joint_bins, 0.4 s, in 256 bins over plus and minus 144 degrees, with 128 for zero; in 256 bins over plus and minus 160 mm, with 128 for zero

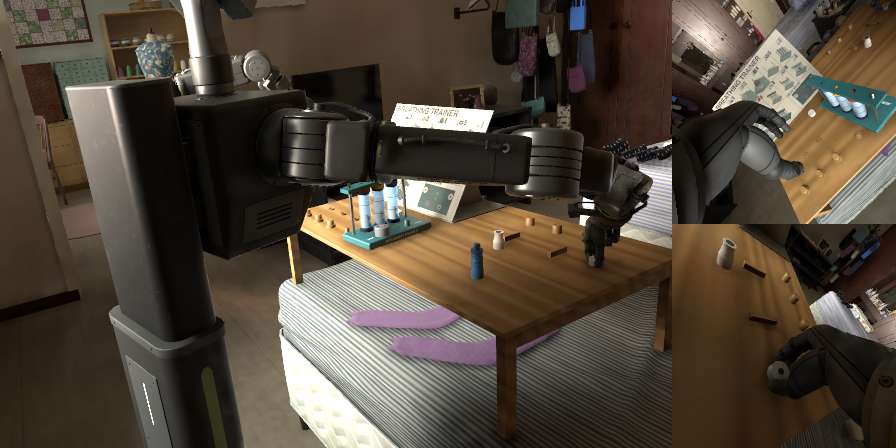R joints 78 55 -98 61 121 -41 -47, 614 -378 236, 0 1 -100, 81 59 0, 22, tips 13 20 105, 20 53 106, 5 55 105, -8 34 55, -18 32 49. L joints 129 78 -114 116 95 -63 13, 479 304 482, 1 0 -100, -91 42 -1, 44, tips 12 -11 105, 20 -67 105, 5 -67 105, -8 -34 55, -18 -33 50. Torso joints 672. Base. Camera -429 -802 698, 63 71 -31, 72 -68 -10

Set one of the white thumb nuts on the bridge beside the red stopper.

131 130 127 132 126 128 132 19 128 130 128 128 126 128 128 126 128 128 128 127 129 128 127 128 128 128 128 128 128 128 138 128 128 128 128 128 128 128 128 128 128 128 128 128 128 128 128 128 128 128
